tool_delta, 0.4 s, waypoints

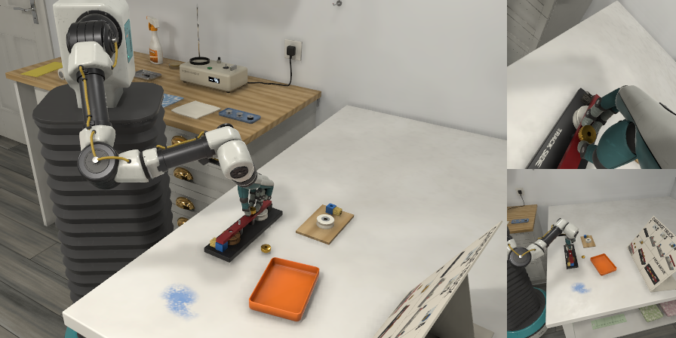R -1 762 1203, 0 100 0, 48 -1 88, 17, tips 15 29 124, 24 62 125, 6 62 125, -10 43 56, -22 42 51. Base. Camera 825, 0 47 88, 100 -1 0

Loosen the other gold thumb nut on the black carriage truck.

R499499498501501464485t501517495i498488496m500491496r500500500l500500500 B500500500
